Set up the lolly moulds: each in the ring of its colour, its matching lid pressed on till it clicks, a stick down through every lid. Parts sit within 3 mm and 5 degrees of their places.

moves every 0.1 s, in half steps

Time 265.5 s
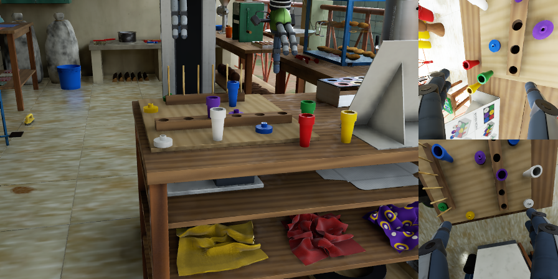C520 R480529553500600500510500400126t500425646i512574647m488574647e456441612 L552548548505588452492548587126t500575645i512426647m488426647e542486646

R497496508t500501500i500499500m500499500 L498498504
R495482480489508500500t500509500i500491500m500491500 L499508525501500499500
R491460437475518499500t500512500i500488500m500488500e487508501 L500522559504500496500
R479456421467528500500t500511499i500489499m500489499e480518496 L504524599502500496500
R464476438474534505500t500510499i500490499m500490499e474534505 L509510628493500498500
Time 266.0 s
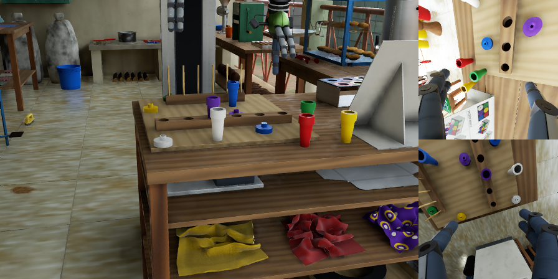C520 R478525543499599489500489401106t500438646i512560647m488560647e454442612 L552551557506588454492547588126t500575645i512426647m488426647e542491652

R452496460481540506500t500511500i500489500m500489500e473520500 L512488646483498499500
R443506468483544508500t500512500i500488500m500488500e472510493 L513468653474498502500
R441502465483546508500t500512500i500488500m500488500e470506497 L512452655472498502500
R439500463483548508500t500512500i500488500m500488500e469510499 L510446653472498502500
R438498465483548505500t500512500i500488500m500488500e470522497 L505444653474498502500
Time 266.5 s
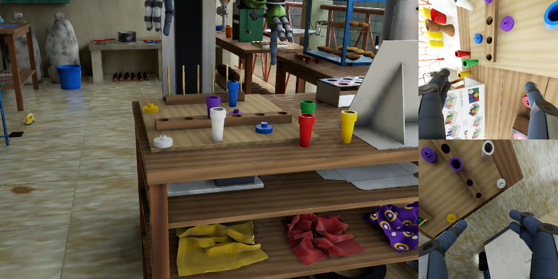C520 R469526535490598480475479406074t500454645i512545646m488545646e449445611 L555546582506581441491559580126t500575645i512426647m488426647e540508685

R438498465483550505500t500505500i500496500m500496500e469522501 L501446651477496502500
R438498468484550504500t500515498i500488499m500488499e467522503 L498454651481496503500
R438496470484550504500t500504500i500497500m500497500e470520500 L498464654487494504500
R439496475486550502500t500514498i500488499m500488499e470520500 L493482655497494506500
R439494475486550502500t500496501i500502501m500502501e470518500 L492504654504492507500
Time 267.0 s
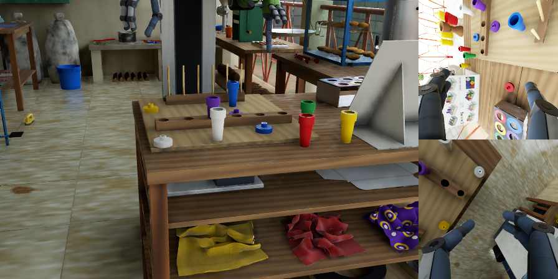C520 R456526527479595476444468424044t500470644i512531646m488531646e443450612 L555537615506574433487567573126t500575645i512426647m488426647e534511717

R440494476487550501500i500503500m500503500e470514503 L498538637514488509500
R440494479487550501500e472516502 L511572609522484509500
R439494480489550500500 L517602587529482511500
R443494482487550498500 L515622573535484511500
R441494483489552497500 L507632572538486512500
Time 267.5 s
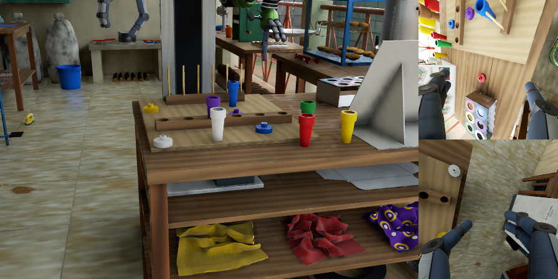C520 R444525523471593477422463450056t500463646i512536646m488536646e437453612 L557554635506584446475553581126t500575645i512426647m488426647e528508731

R444494486489552497500 L498632575539490513500
R444492489490552495500 L492630580538490512500
R447492492490550493500 L487628583538492512500
R448494493490550493500 L482624587536492510500
R446494495492550491500 L479620590536492510500
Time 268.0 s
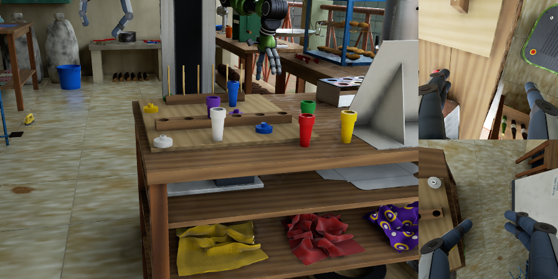C520 R433524520467593482409464482056t500463646i512536646m488536646e431457613 L555580651502595469466529589126t500575645i512426647m488426647e527508731

R449492495492550491500 L475616597536494510500
R449492495491550490500 L472610602536494510500
R453492497492550488500 L468604608536494510500
R455492498492550488500 L465598613536494510500
R455490498493550487500 L461590617535496511500
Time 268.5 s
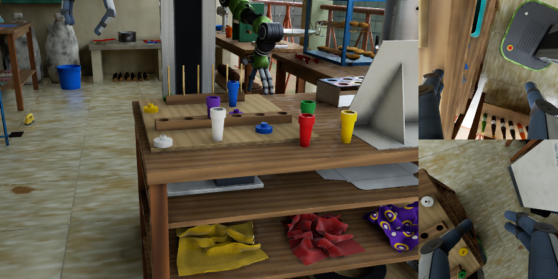C520 R423523519469594488406471516056t500463646i512536646m488536646e426461615 L550598669497599489462509592126t500575645i512411639m488409638e526507731

R458492498492550486500 L456598633542496513500i500509504m500511505
R462492497492550486500 L451602648550494516500i500525513m500525514
R468490497494548484500 L445602659556492519500i500542525m500544526
R468486497492548483500 L455576631549494518500i500519509m500515507
R462486497492548480500 L450556632543496515500i500503501m500502501
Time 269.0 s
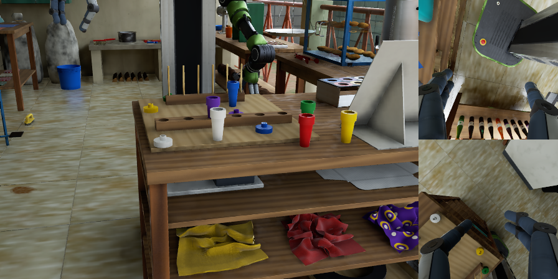C520 R417521518476597493414482547056t500463646i512536646m488536646e421464617 L540616696489598515460482590126t500575645i512430648m488430648e526508732

R460488498492548480500 L446550636542498513500i500496499m500496499
R459488500492546480500 L443544639541498512500
R463486498491546478500 L454534613534498510500m500498499
R468484497491546478500 L471520572
R476488498494538481500
